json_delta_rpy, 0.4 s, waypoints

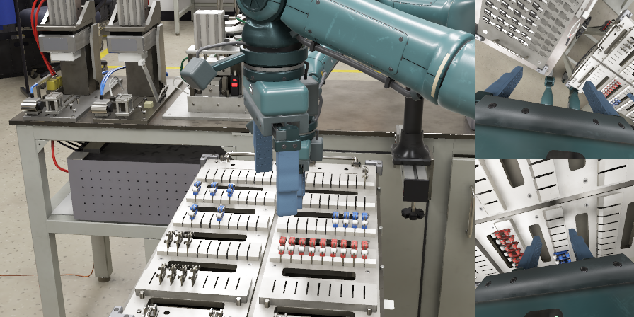R 382 -314 869, 0 0 -100, -32 -95 0, 50. L 530 174 1118, 0 0 -100, 0 -100 0, 110. Base. Camera 681 889 1432, -14 -92 -37, -99 16 -2

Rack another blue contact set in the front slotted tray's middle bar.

{"right": {"position": {"x": 125.1, "y": -41.9, "z": -12.0}, "rotation": {"roll": 0.0, "pitch": -0.1, "yaw": 0.0}}, "left": {"position": {"x": 0.1, "y": 0.0, "z": 0.0}}, "base": {"forward": -0.1, "left": -0.1, "turn_left": 0.0}}
